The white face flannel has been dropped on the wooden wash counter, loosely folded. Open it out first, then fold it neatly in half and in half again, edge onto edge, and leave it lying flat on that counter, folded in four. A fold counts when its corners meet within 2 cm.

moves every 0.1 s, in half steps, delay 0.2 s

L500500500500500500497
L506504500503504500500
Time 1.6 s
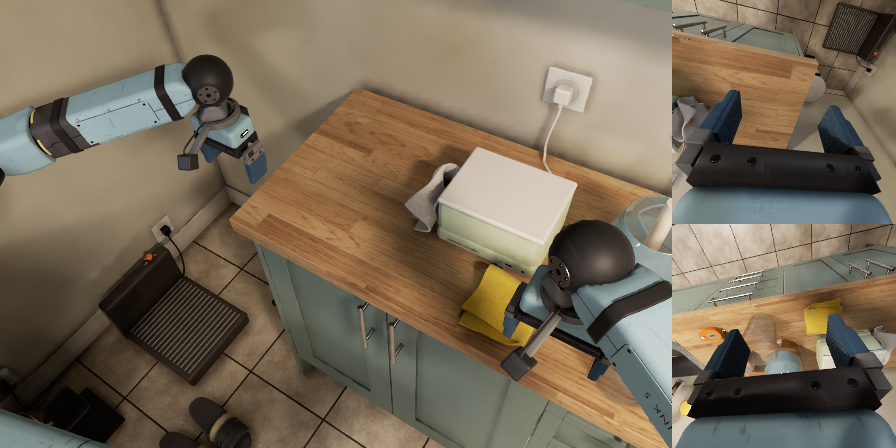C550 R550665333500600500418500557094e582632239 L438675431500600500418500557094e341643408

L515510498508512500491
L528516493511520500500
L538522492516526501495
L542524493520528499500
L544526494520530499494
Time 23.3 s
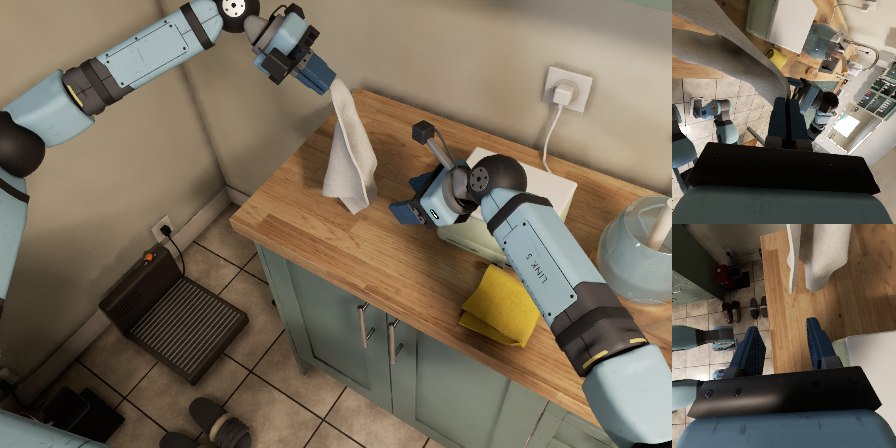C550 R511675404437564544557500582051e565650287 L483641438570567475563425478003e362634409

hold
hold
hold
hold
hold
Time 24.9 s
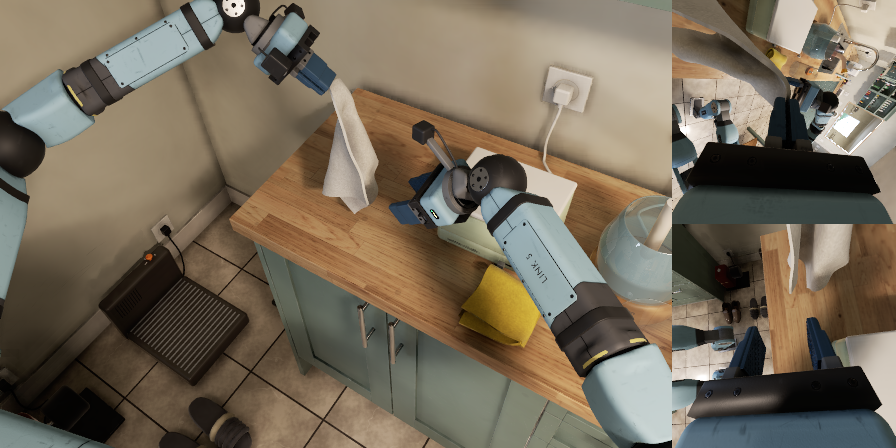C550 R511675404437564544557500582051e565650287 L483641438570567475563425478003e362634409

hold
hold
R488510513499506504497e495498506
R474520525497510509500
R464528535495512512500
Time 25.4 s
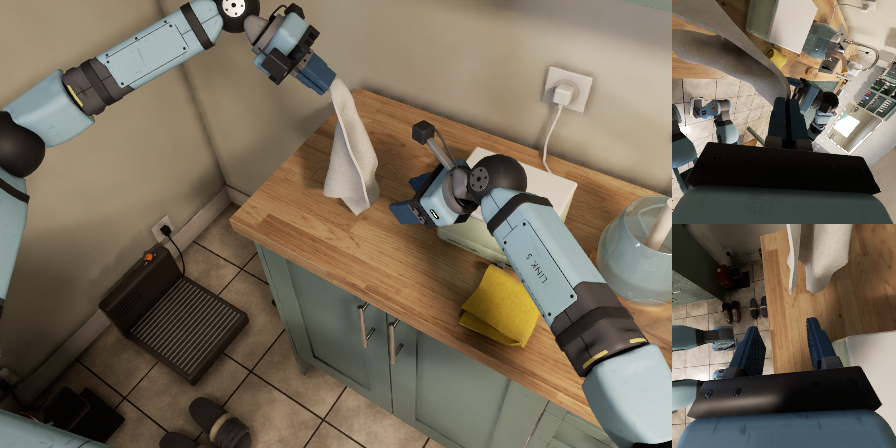C550 R510675405437563545558501581051e564649288 L483641438570567475563425478003e362634409

R461534542495516514497
R456534544495516514500
R459532541496516513497
R466526531497512509500
R475522524499506504497
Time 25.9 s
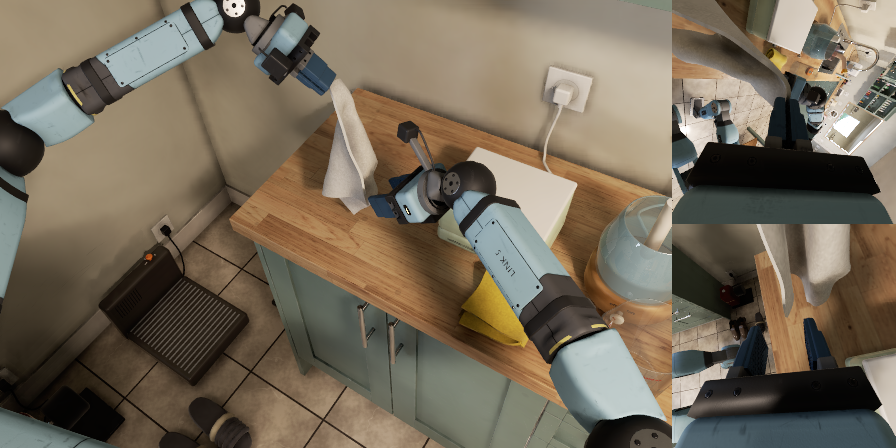C550 R500683415436558550567511573042e557655297 L483641438570567475563426478003e362634410

R478518518
R481518518500502500496
R479516516500500500500
R482514513
R490508507
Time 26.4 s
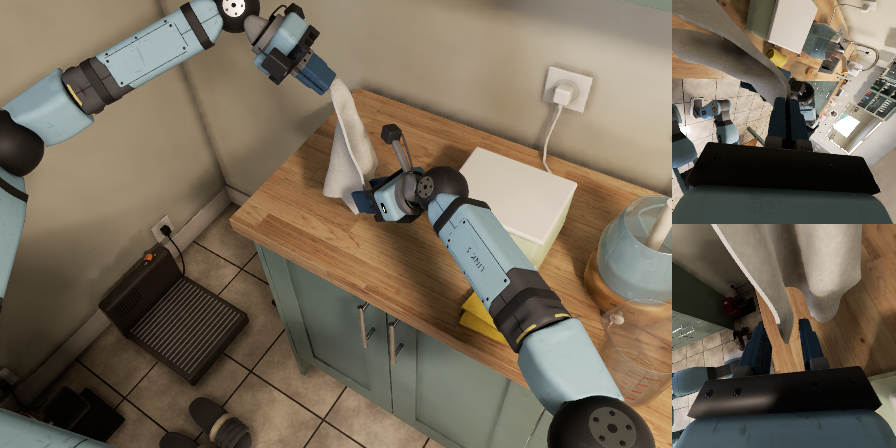C550 R493689421436557552570514570035e551658302 L483641438570567475563425478003e362634410

hold
hold
R500500500500500500464
hold
hold
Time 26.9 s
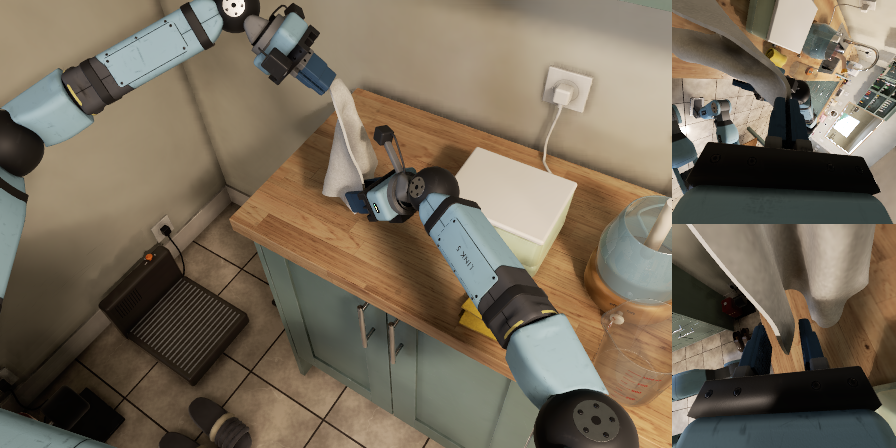C550 R491690423436557551569514571023e550659303 L483641438570567475563425478003e362634410

hold
hold
hold
hold
hold
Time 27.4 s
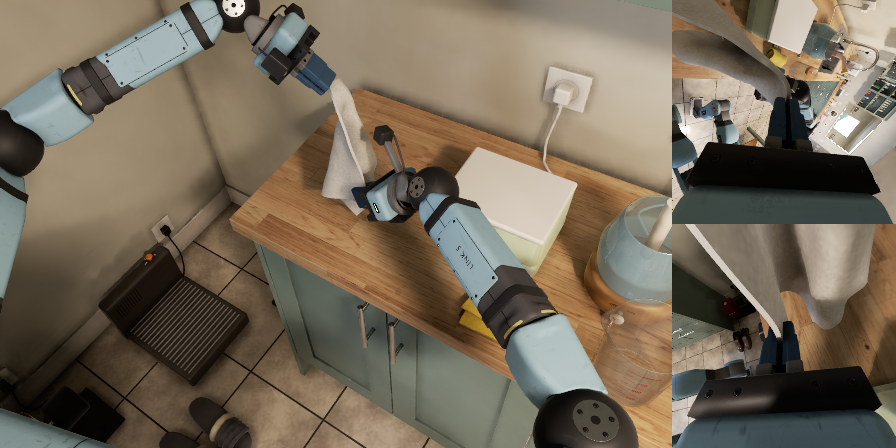C550 R491690423436557551569514571003e550659303 L483641438570567475563425478003e362634410

R501496501501502499500 L500498503
R506492503501502496500 L497498506497498500500
R510488507501502490500 L493498513496494499500
R513482509501502484500 L491496522494490500500
R519474512501504479500 L488496527492486500500
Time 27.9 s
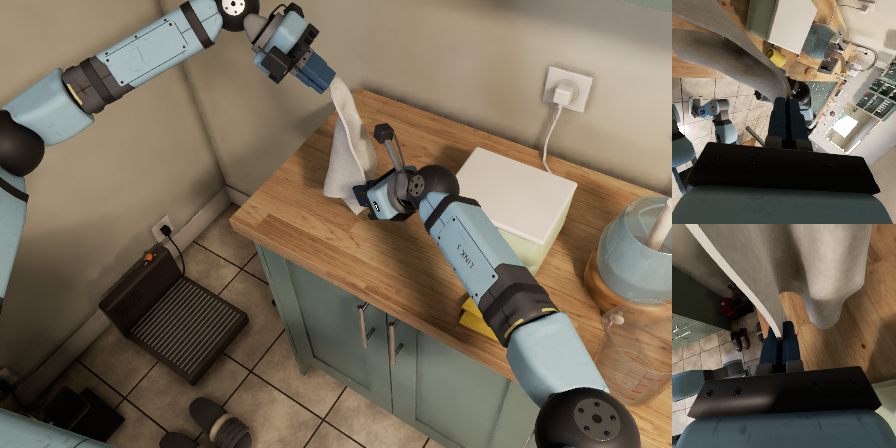C550 R492689423439559553571511570003e550656303 L482641440571566475563425481003e362634410

R523468516503506473500 L488496530490482499500
R525466517503506470500 L489496536490480499500
R523466519503506467500 L486496539487480499500
R526466522503506467500 L487502537486480501500e494498497
R526468522505506469500e471440511 L487506537487478499500e496496499
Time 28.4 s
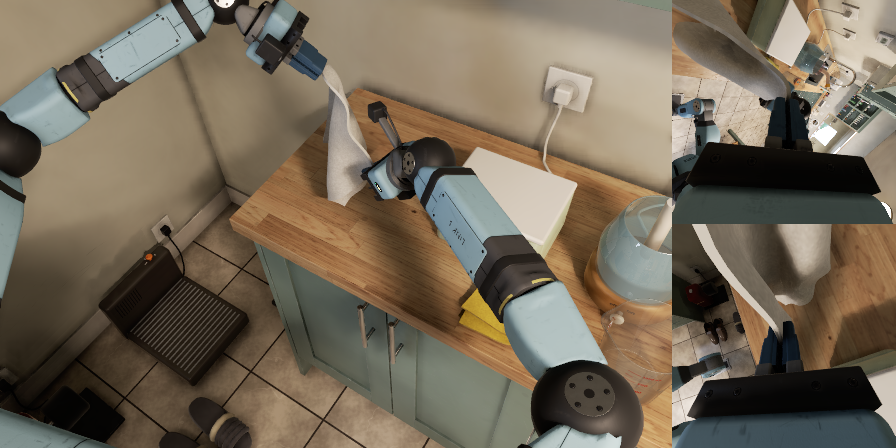C550 R498681428458571556574491567003e546642306 L479640449575564481565424499003e360635410

R525470520505506469500 L490508537487478499500e497498500
R523470522503506467500 L489510536487478499500
R522476523503506467500 L490516534487480499500
R524480525503506467500 L491522536487480499500
R522482526503506467500 L493526534486478501500
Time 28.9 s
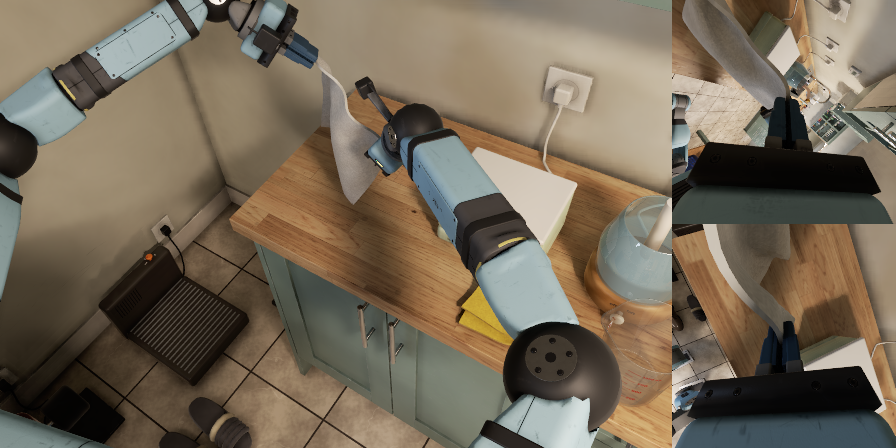C550 R506672434486578560570465562003e537628309 L476643460578561489562425523003e359635409

R521484525505506469500 L493530534486478501500
R518486525505506469500 L494532533487480499500
R519490526503506467500 L494536533487480499500
R518494528503506467500 L495540531487478499500e500508503
R518494528505506469500 L495544531487478499500
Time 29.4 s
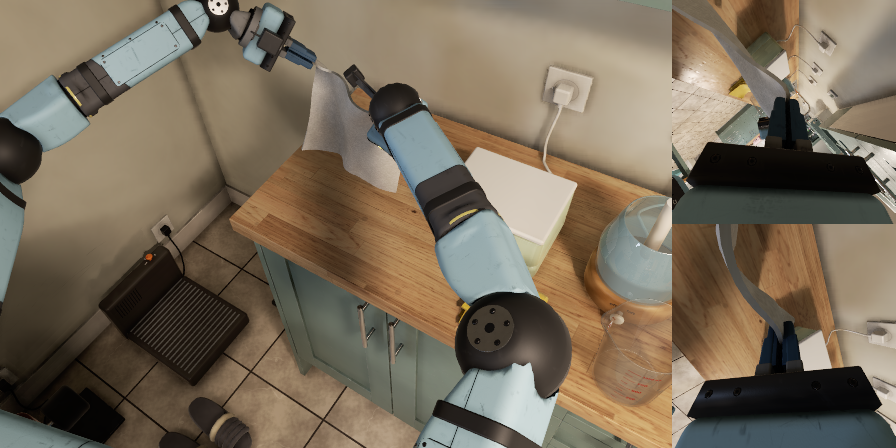C550 R512668442513577563560443557003e526623314 L474652469580560497555429544003e359639410

R515494525503506470500 L497542527487480499500
R512496525503504473500 L497542524489482500500
R509498522503504476500e470520518 L498536523492484500500
R509498517502504480500e479522513 L498528517493488499500
R507498510502502489500 L500518508494492500500
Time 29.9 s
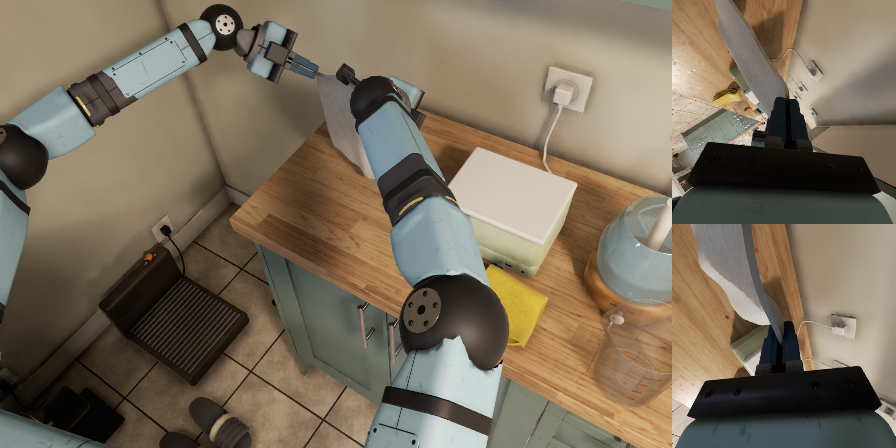C550 R515667448533570563547429553003e514625320 L473662476580560504546434559003e359643411

R503498506501500493500 L500510506
R501498501501500496500 L500504503500498500500
hold
R500500500
L500500500
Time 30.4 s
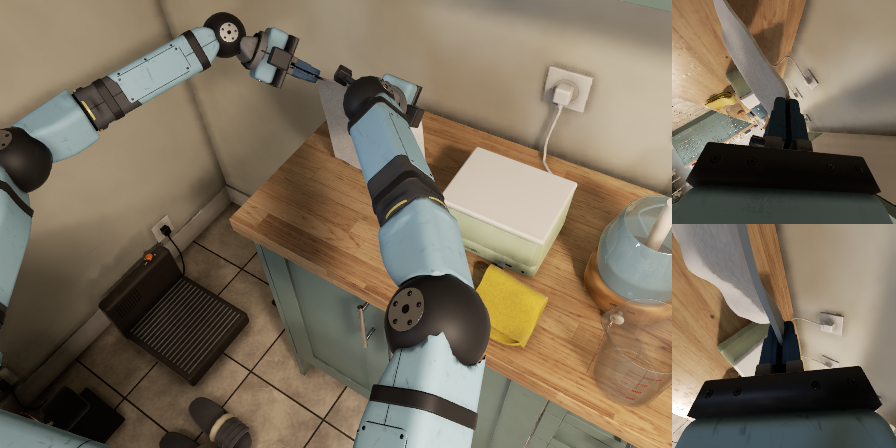C550 R516667449538567564543426552003e512626321 L473665478580560506544435563003e359644411

hold
hold
hold
hold
hold
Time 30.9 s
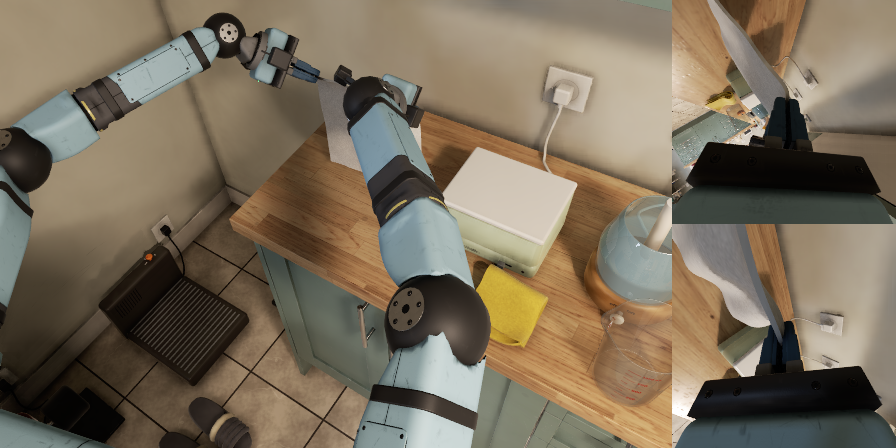C550 R516667449538567564543426552003e512626321 L473665478580560506544435562003e359644411

hold
hold
hold
hold
hold
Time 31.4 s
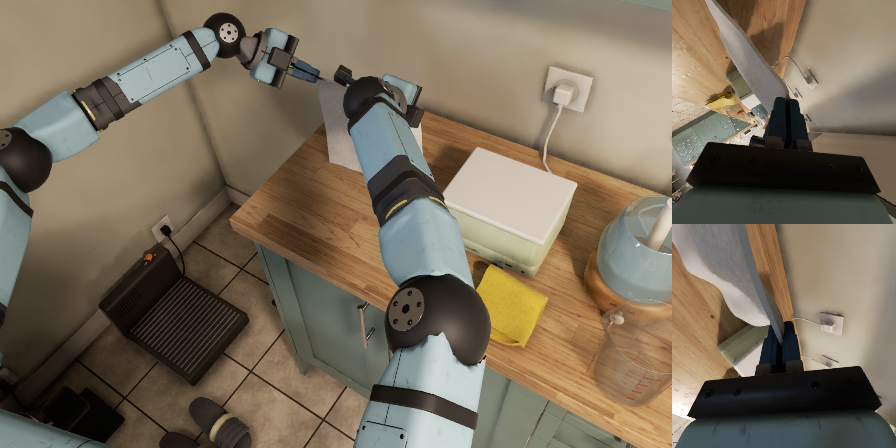C550 R516667449538567564543426552003e512626321 L473665478580560506544435562003e359644411

hold
hold
hold
hold
hold
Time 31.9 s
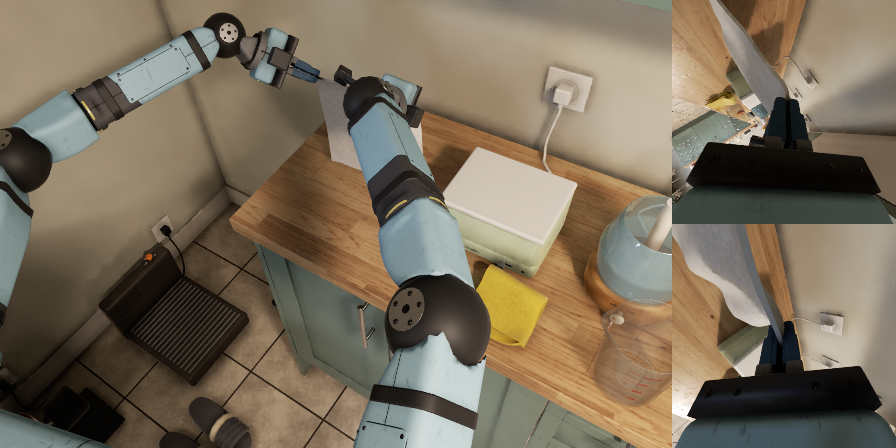C550 R516667449538567564543426552003e512626321 L473665478580560506544435562003e359644411

hold
hold
hold
hold
hold
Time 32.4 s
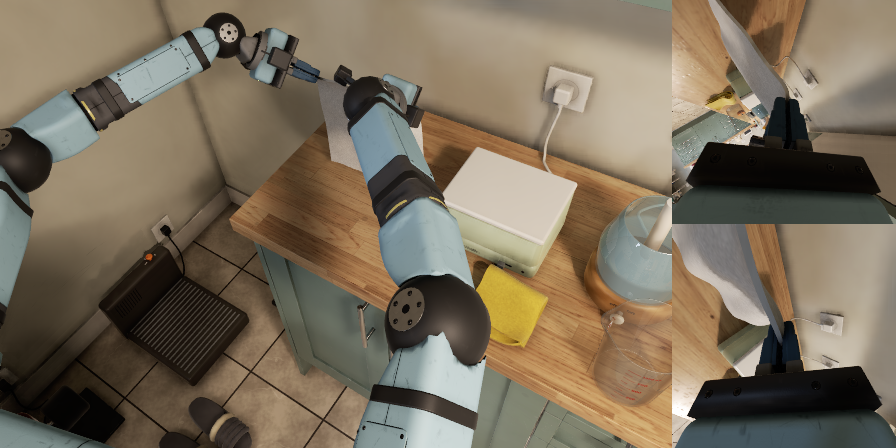C550 R516667449538567564543426552003e512626321 L473665478580560506544435562003e359644411

hold
hold
R492520488503500497500e518498495 L492520488
R483540474505502494500e532494486 L481540474501500499500
R472550460510502490500e540492483 L470550459503500497500
R464554450512502487500e533484482 L463552449503500497500
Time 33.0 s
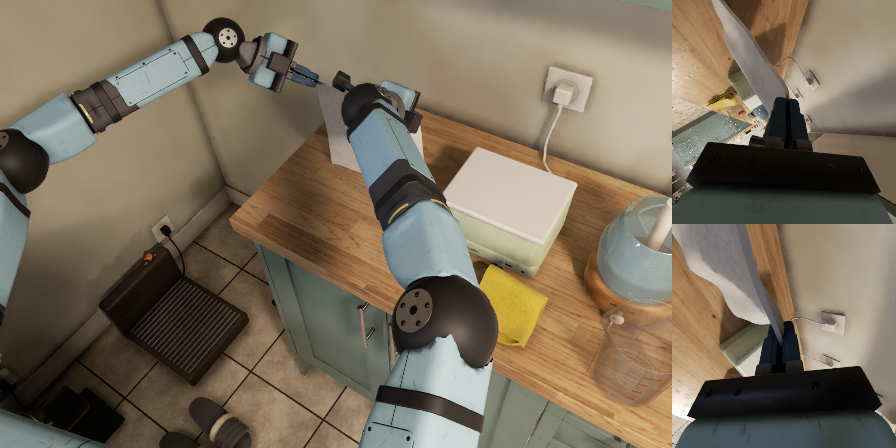C550 R514672446540565565542424550003e516626320 L471670475580560506544435562003e355645411

R461558445514502488500e528492485 L461556445504500496500
R463560446512502490500e525508491 L461558445504500496500e433516487
R466564449510502490500 L464562448503500497500e437516485
R466566452510502490500 L467564450503500497500e447518486
R466566452511502488500 L464566450503500497500e449520485
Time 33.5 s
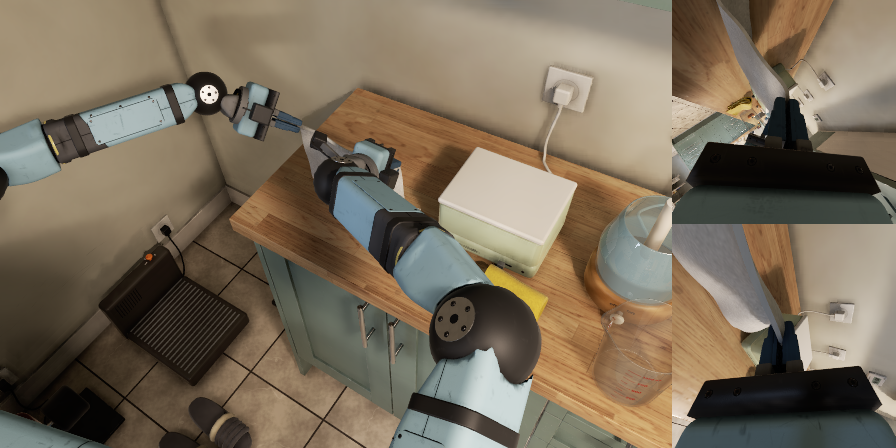C550 R504688432548552571533415540003e523625316 L461685460582557509541431560003e336650408

R466566452511502488500 L464566450503500497500e451524485
R467564453511504488500 L466564452504502498500e456518486
R469566452511504488500 L466564452504502498500e461516483
R466564452511502491500 L466562452504500496500e461518483
R467560453511502491500 L467560453e465518484
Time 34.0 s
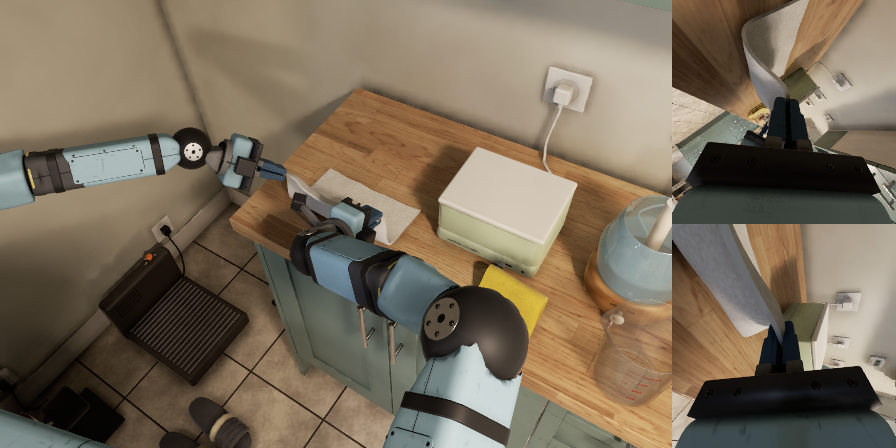C550 R495706419554539574525408530003e520630319 L451703446583554510540428557003e323655403

R475550463508502491500e495546512 L472548460503500497500
R478538471507502493500e509552505 L479536470
R483532474507502493500e503542506 L482532472501500499500
R481530474507500493500 L482530472501500499500
R479528472507502493500 L478528474503500497500
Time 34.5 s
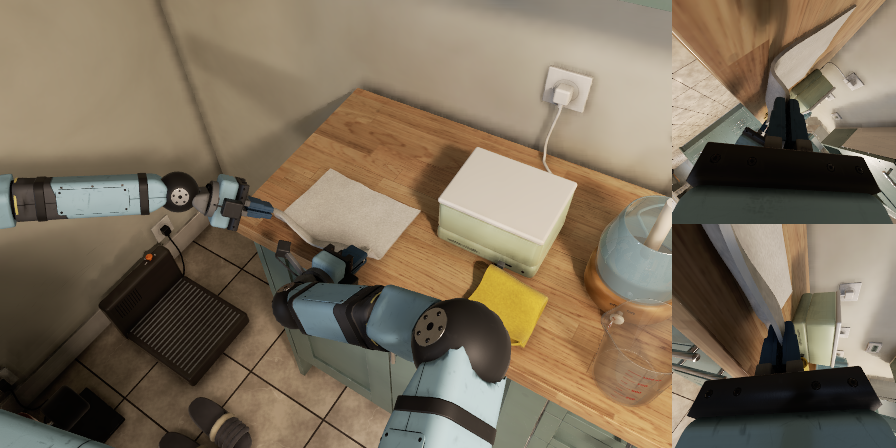C550 R487719408558528577517404522003e519641322 L444717435585552512538425555003e316658400

R481528474505502494500 L479528472
R482528475505502494500 L482528475501500499500
R485524478505500494500 L485524478503500500500
R491514486503500497500 L491514486
hold
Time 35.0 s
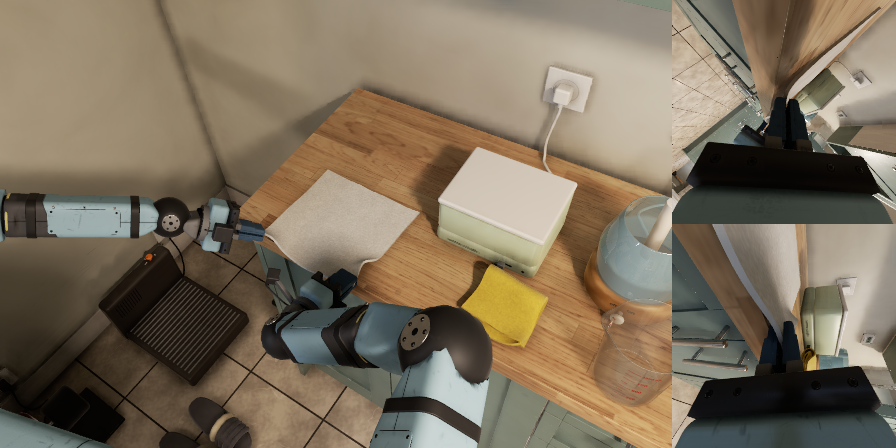C550 R483725402560520577512402516003e515647324 L439724429585551513537424553003e311660398

R499502499500500500500
hold
L500500500501500499513
hold
hold
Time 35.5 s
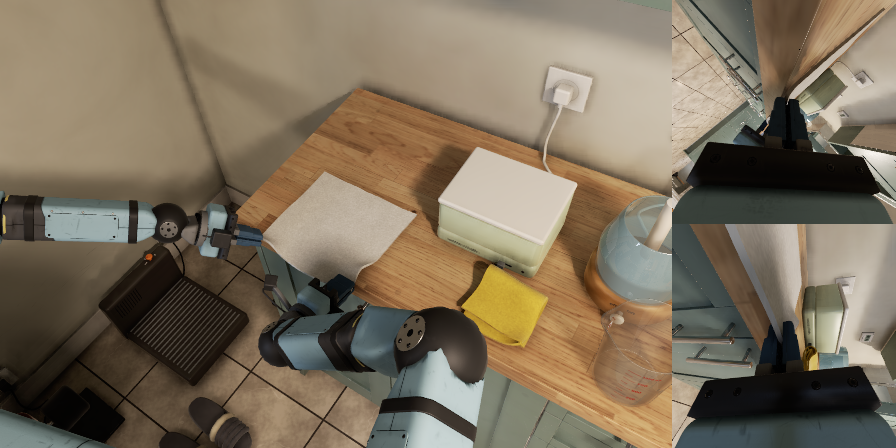C550 R482727401560521577512402516003e514648324 L438724428585550513537424553003e311660397

hold
L497498500
L484488499496496502500
L473480497494490503504
L480478498493488504500
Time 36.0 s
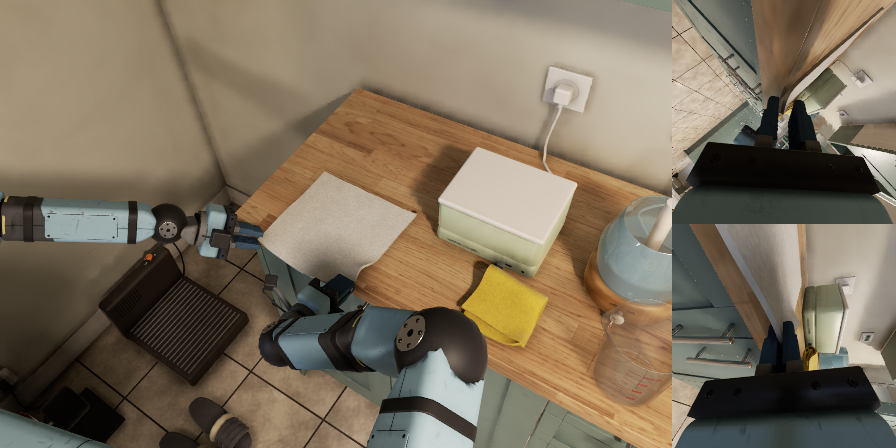C550 R482727401560521577513402516003e514648324 L437723428585551514536424554016e310659397

L494480497493490504500e512446505
L500484497493490504500
L503482500490486505503
R500500500 L513480504488476508500
L527472506485472510503
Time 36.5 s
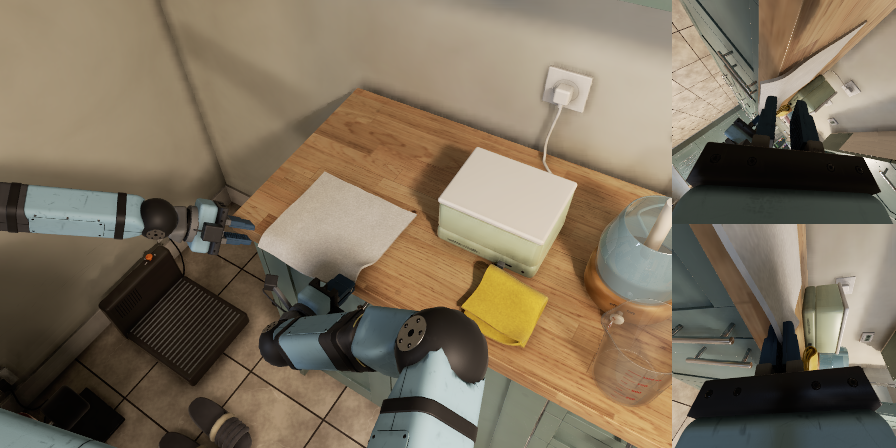C550 R482727401560521577513402516003e514648324 L435718428581555519533430563023e309651396

L533470506482470511500
L534470504483468509504
L534472504483468509500
L534474504483470509503
L534476504482470511500
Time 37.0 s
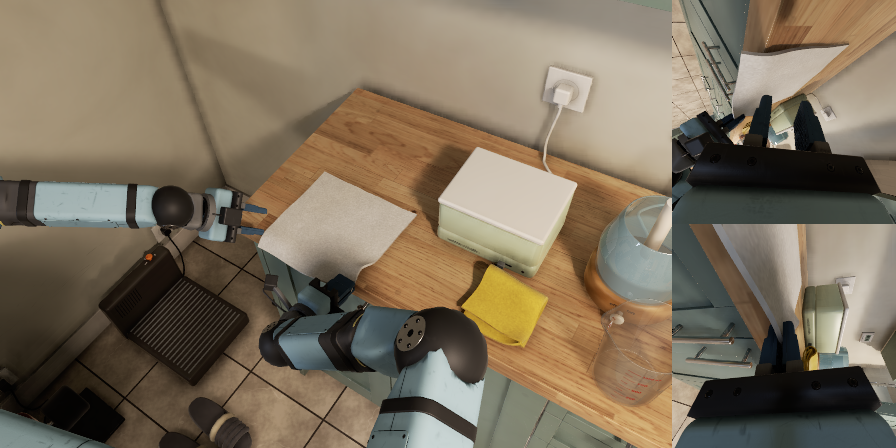C550 R482727401560521577512402516003e514648324 L443710429568566532518444581030e316654400

L537480504482470511503
L537482504483470509500
L541486506483470509500
L548490507482472511500
L557494509482472511500
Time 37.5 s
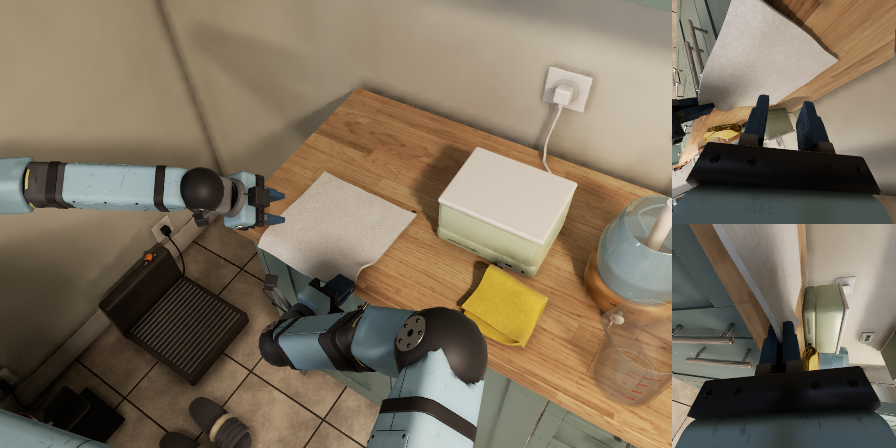C550 R482727401560521577512402516003e514648324 L453705431551578537497459591036e332651406

L563500509482470511500e594484519
L563504509483470509500
L564508510485470510500
L564512510482470511500
L567512510483470509500
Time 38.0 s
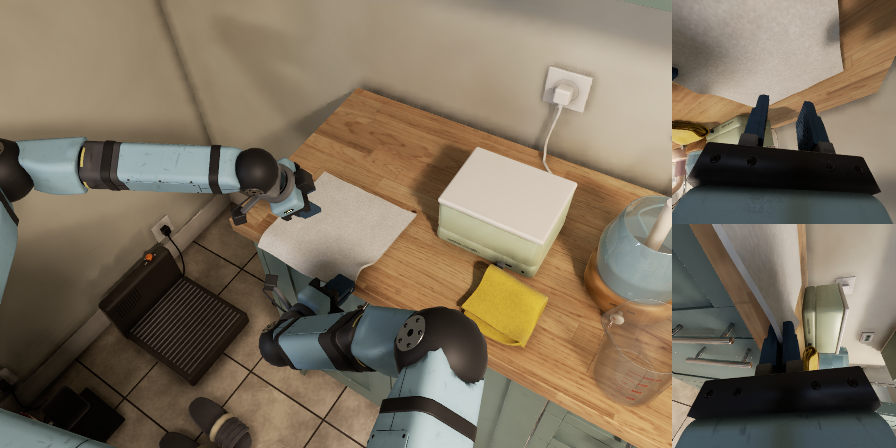C550 R482727401560521577512402516003e514648324 L470705433532588534474473593036e357648411

L565512509483470509500
L565512509483470509500
L564510510485472510500e596504485
L565510509485472510500e598504479
L565508509483470509500e602512475
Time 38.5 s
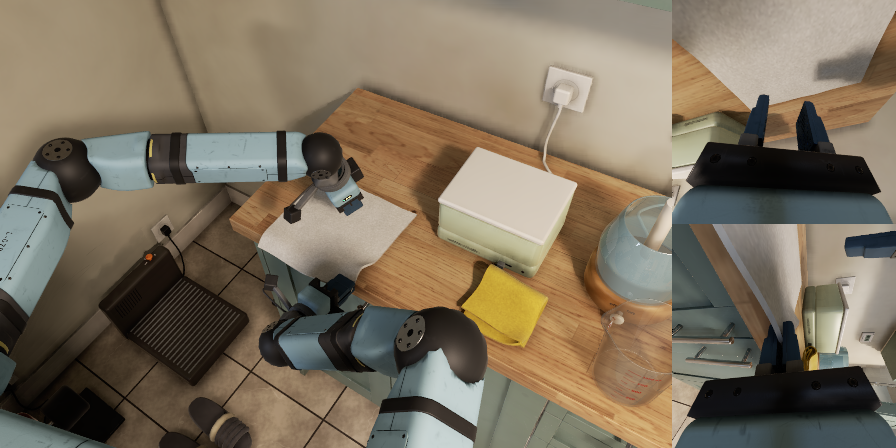C550 R482727401560521577513402516003e514648324 L490709436513596525448485584036e384650409

L565510509483470509500e606514468
L565512509483470509500
L565512509483470509500
L561510508486474509500
L547508505490480507500
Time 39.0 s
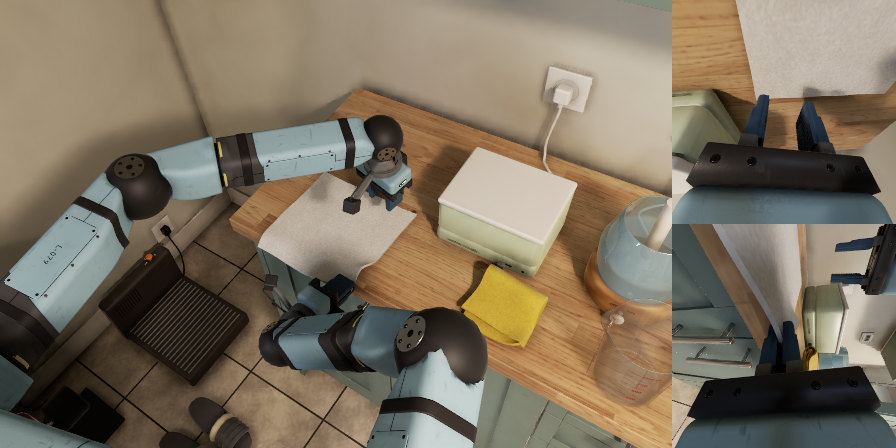C550 R482727401560521577513402516003e514648324 L508711439498600509427493568036e414655399

L530504503493486504500
L513502504
L503502503
hold
hold
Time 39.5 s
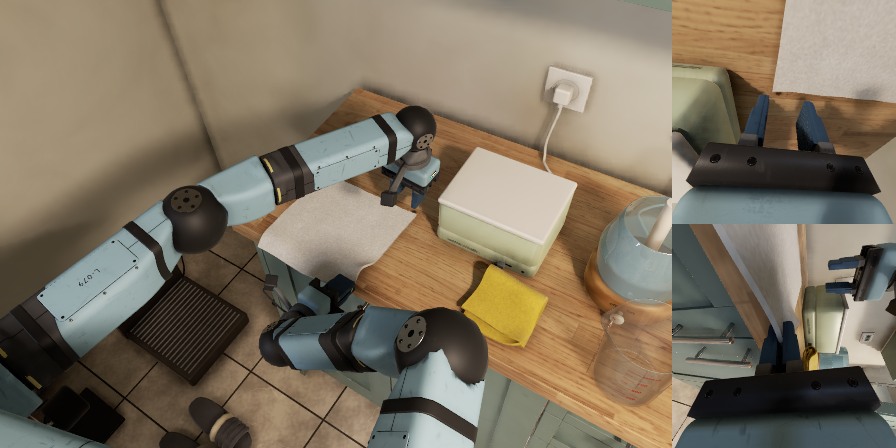C550 R482727401560521577513402516003e514648324 L514712439495600504421493562036e430658388

L500520500
L500540500
L500550500500502500500
L500546500
L499536499
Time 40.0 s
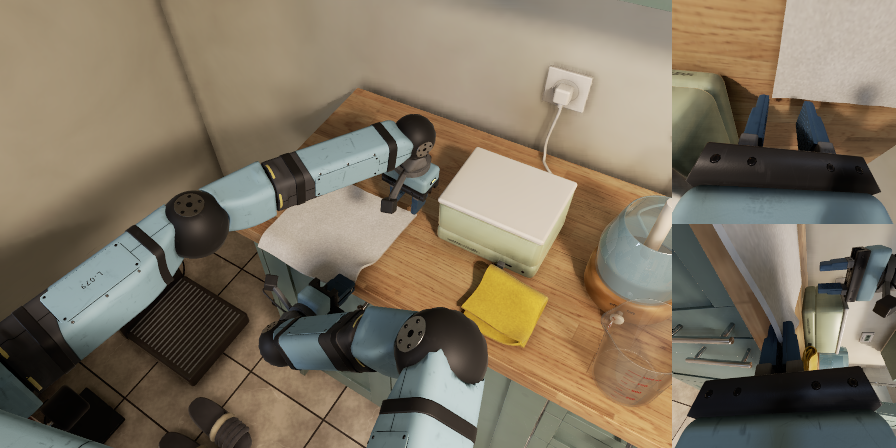C550 R482727401560521577513402516003e514648324 L514721439495600504422493562036e430662387

L500526500
L500524500
L500520500
L500512500
hold
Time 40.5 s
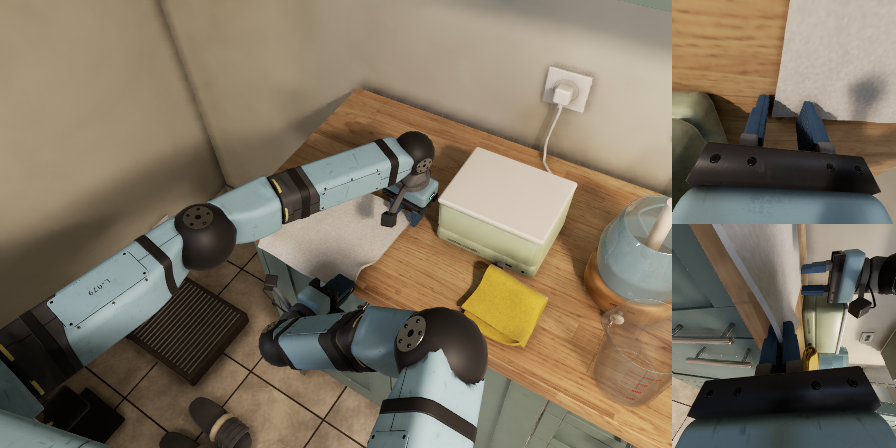C550 R482727401560521577513402516003e514648324 L514727439495600505422493562035e432667385

hold
L500504500500500500464
hold
hold
hold
hold
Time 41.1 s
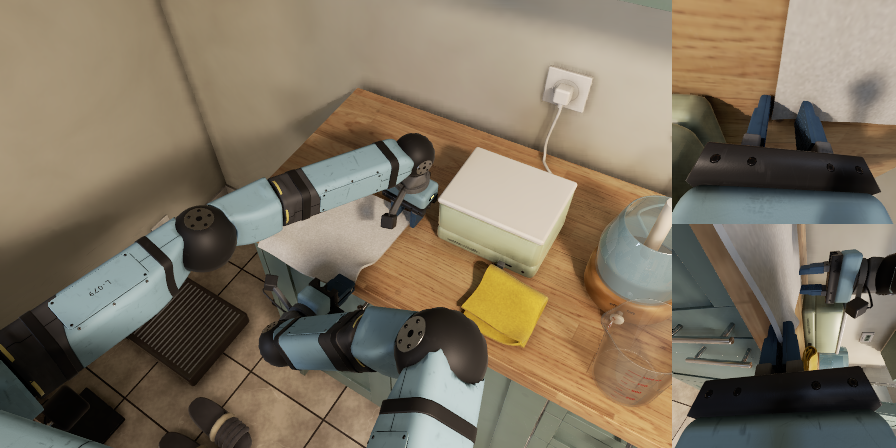C550 R482727401560520577512402516003e514648324 L514727439495600505422493562013e432667385

hold
hold
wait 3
R501494501499500499500 L500508503
R500486503497498494500 L500504503
R500486503494496489500 L499500501
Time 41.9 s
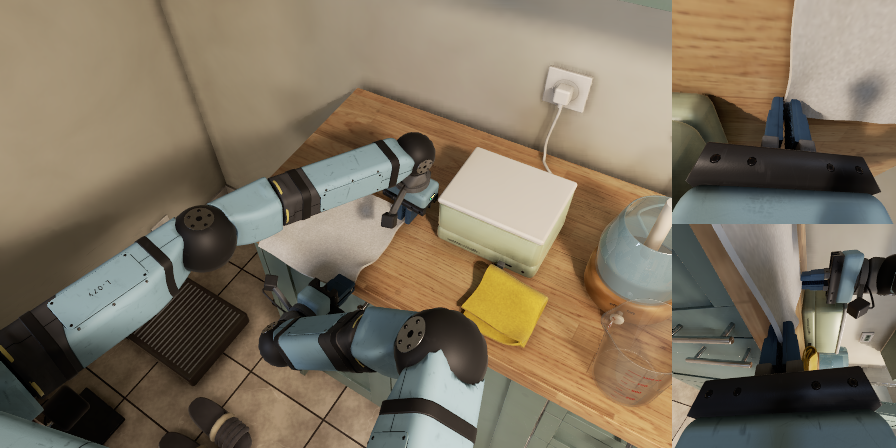C550 R482726401560521577512402517003e514648324 L514727439495600505422493562007e432667385

R500490503490494485500 L499494501499500499500
R499488504487492479500e499484499 L497486503
R497484503485490472500e501490499 L497480503499500499500
R495480506485488469500e494484500 L497474503497498497500
R493476507483488468500e499484499 L493472504
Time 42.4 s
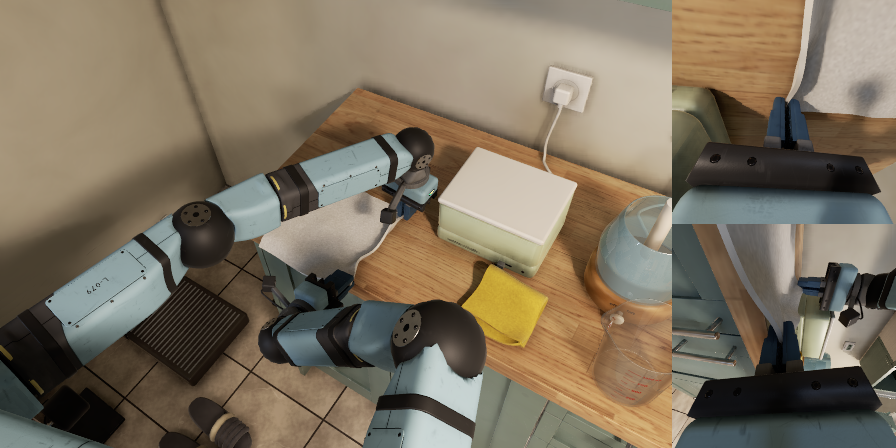C550 R482722402558519579494404527003e514643324 L514723439496600504422494562003e431665386

R490476507480490468500e501490499 L490470507499500499500
R490478510482490470500e492482500 L490468507499500499500
R489478512483488468500e499488499 L488468510499498499500
R488476510483488465500e494488500 L488470510497498497500
R489478512485490467500e492486500 L488472510
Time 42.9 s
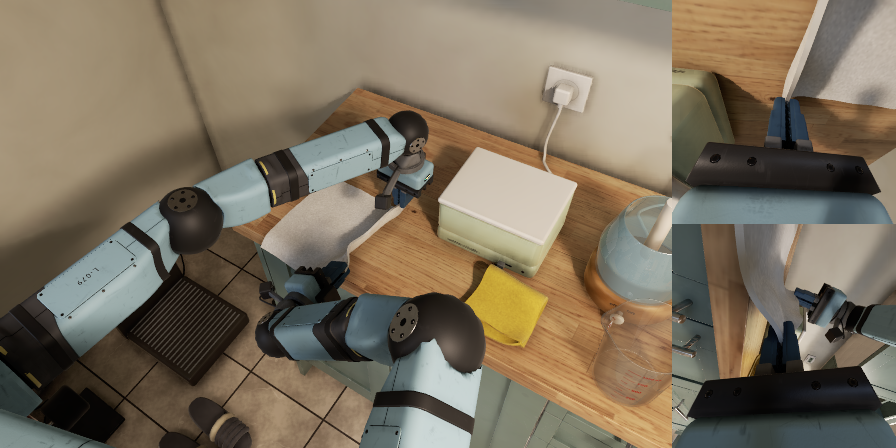C550 R479716404555515582463416540003e513639324 L511715441497600502421496561003e426660390

R488476513485490467500e497494500 L486472512499500499500
R486478512485490467500e492486500 L486472512499500499500
R488478510485490467500e492486500 L485474513497500497500
R485478513485492467500e494492500 L481476515
R484480515485492467500e487490502 L479476516499498499500
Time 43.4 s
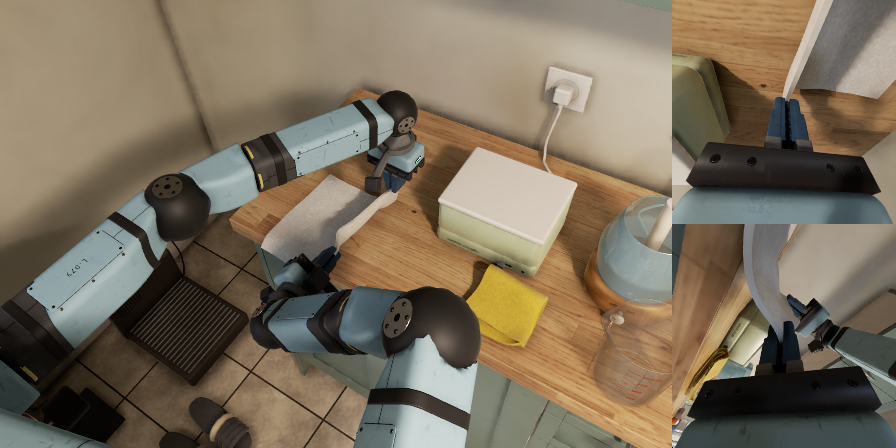C550 R476709408551510586433443547003e511636324 L507706445499600500421500561003e422656394

R479480516485492467500e490494502 L477476519e481480512
R478480518486492465500e487494502 L475476521
R477480519486492465500e480492504 L474478522
R474480519486492465500e486498503 L471480525
R475480521487494466500e483496503 L471480525
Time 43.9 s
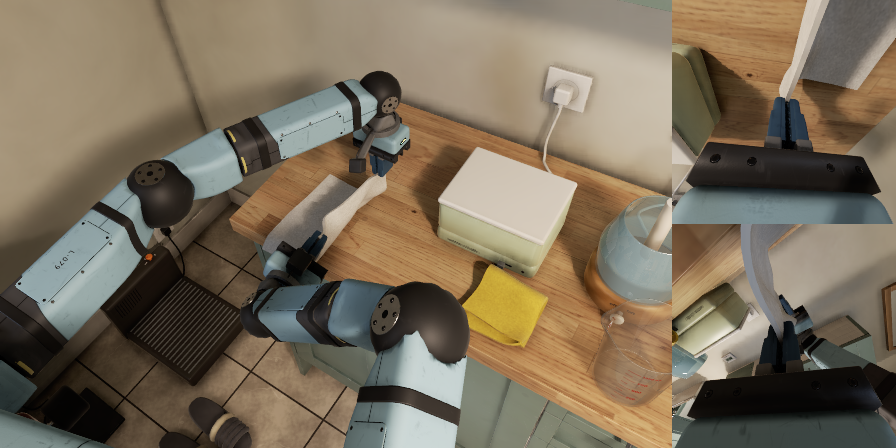C550 R470704412547507588417471547003e507634325 L501701450500600500420500560003e416652397

R477482519488494469500e483496503 L474480522
R477484516491494475500e492506503 L477484519
R482488513494496480500e493504502 L481490515
R490494510494498486500 L488494510
R495496506497498492500 L493494507
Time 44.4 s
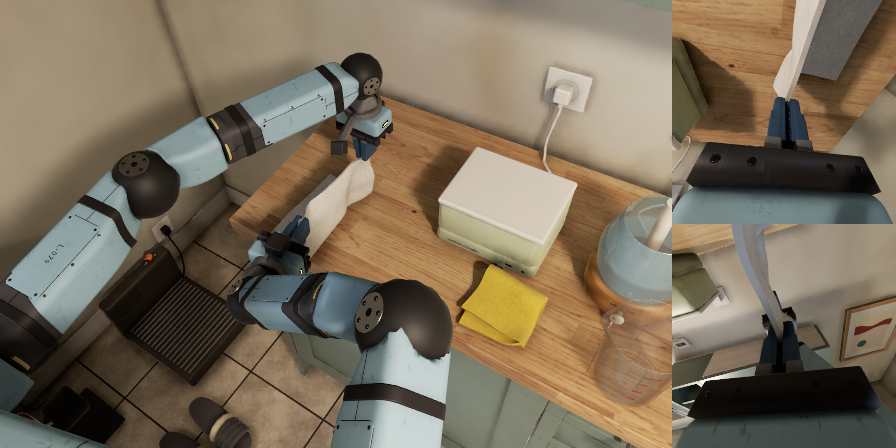C550 R464699417544504590410499544003e504635325 L494696456500600500420500560003e411650400

R496498502 L497496503
hold
hold
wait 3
R499500501498500496500 L499502501499500499500
R496502504494500492500 L494504503
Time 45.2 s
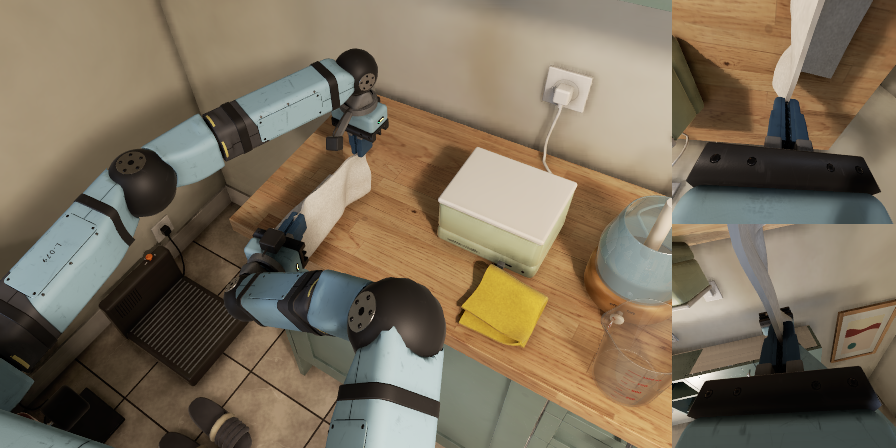C550 R463699418543504590410503543003e502634326 L493695457500600500420500560003e411650400

R492506506492498488500e500512503 L492506506498500496500
R489508509491498483500e506522503 L489506509496500493500
R486510512485498478500e493516504 L485512513494500492500
R481512515481496474500e487512505 L481516515493500490500
R478516515481494471500e490518505 L478516515491500489500
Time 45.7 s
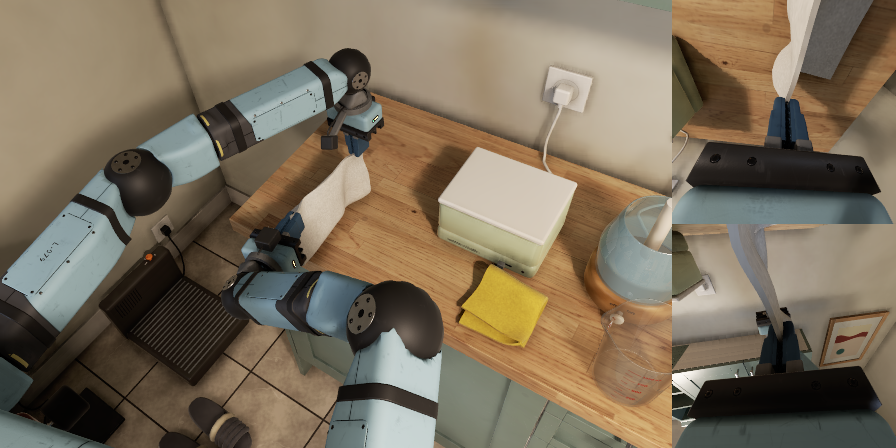C550 R461700420543506590411519541003e501637326 L491697459504600497420505560003e407651402

R479518516479494470500e493524504 L481516515491500489500
R481518515478494471500e496526504 L484518515493500490500
R482518513478494471500e496526504 L482520513493500490500
R482518513479494470500e494524503 L482520513491500489500
R484518515479492470500e486512503 L484518515491500489500
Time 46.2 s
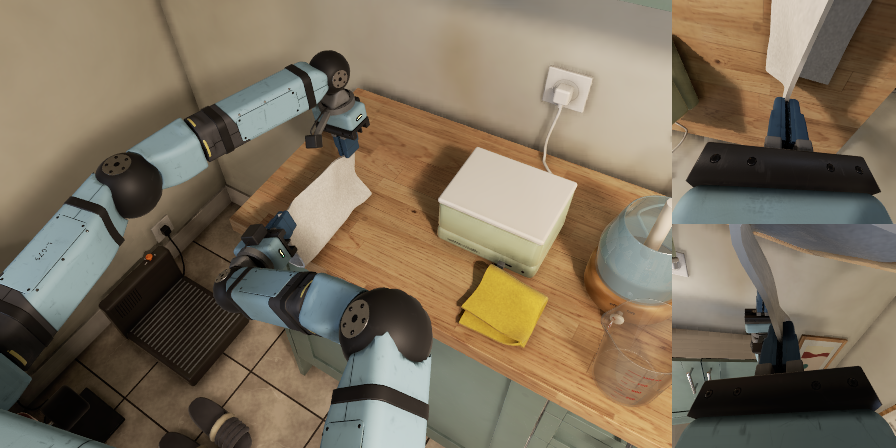C550 R455705424541512591419550530003e499643328 L485702463514598489422518559003e401655404

R485520513478492471500e487510502 L486520512494500489500
R485520510478492471500e494524503 L485522510494500489500
R486522509479490470500e500532503 L485522510491500489500
R488522510479490470500e503530500 L488522510491500489500
R488522510479490472500e499528501 L489524509491500489500
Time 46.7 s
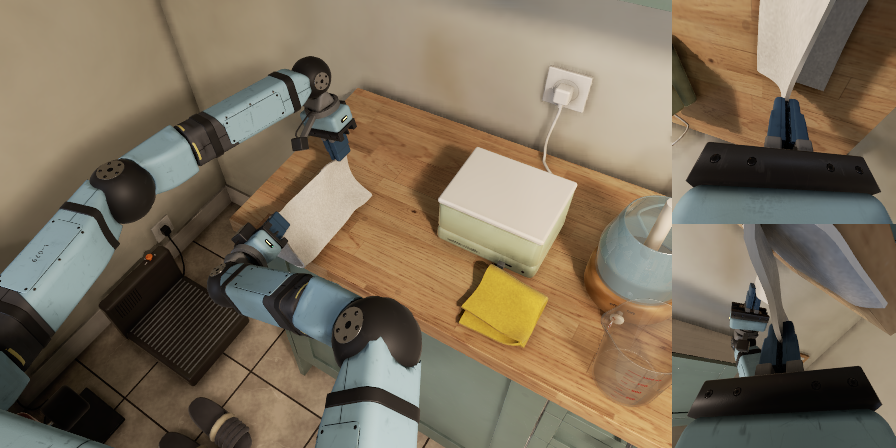C550 R451711428538520590436576511003e497649329 L481708466524595482424530558003e397660406

R488524508479490472500e499528501 L488524510491498489500
R488526508479488470500e500534500 L489528509493498490500e496514499
R489526509479488470500e500536500 L489530509493500490500e501520499
R492524509479488472500e497530500 L490526507494500489500
R490526505481488474500e499530499 L492526506493500490500
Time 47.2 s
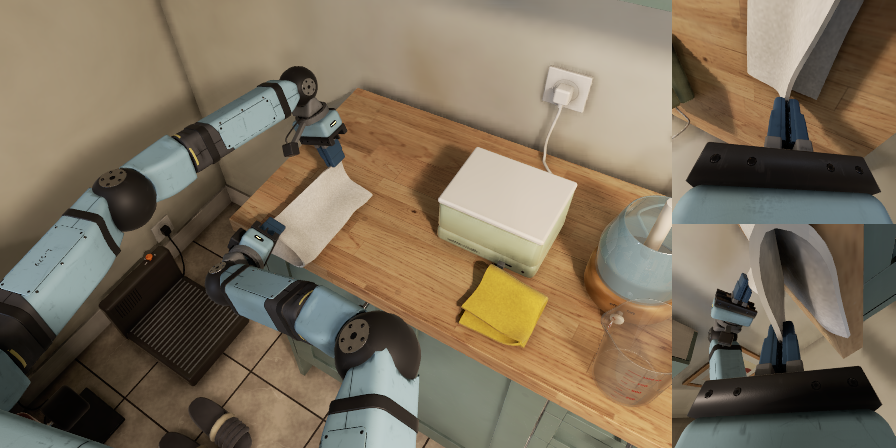C550 R448718431536529589462591486003e496658329 L478716469534590474428543554003e397665405

R493522504485490478500e499528499 L492522506494500492500
R496518504488490483500e501524499 L496520504496500493500
R497512503490492488500e500514500 L499512501497500494500
R499508501494496492500e497506500 L500508500497500497500
Re496502502
